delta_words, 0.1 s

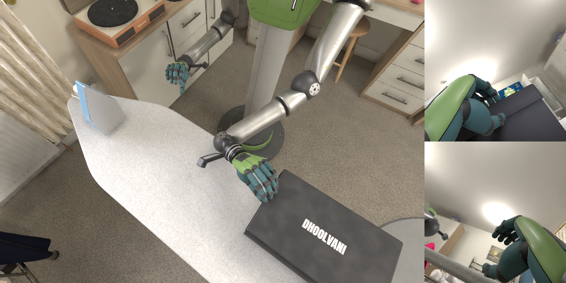R -142 668 593, -3 14 -99, -1 -99 -14, 52, tips 15 14 124, 21 80 125, 4 81 125, -13 80 122, -28 83 109. L 122 596 141, 49 26 -83, -15 97 21, 23, tips 16 -29 124, 21 -67 126, 4 -66 125, -13 -66 122, -28 -65 109. Camera 1588, -2 89 46, 100 2 0

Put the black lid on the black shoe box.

R right 0 open 1t500500500i500500500m500500500r500500500l501499500 L right 0 open 1t500501500i500498500m500498500r500499500l500499500
